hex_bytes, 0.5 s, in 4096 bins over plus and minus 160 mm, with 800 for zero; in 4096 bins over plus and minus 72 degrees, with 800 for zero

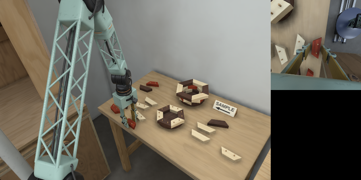R -147 897 879, 0 100 0, -74 0 -67, 53. Base. Camera 927, -8 60 80, 99 13 0

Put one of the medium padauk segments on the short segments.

8007FF7FE800800800D75800800800
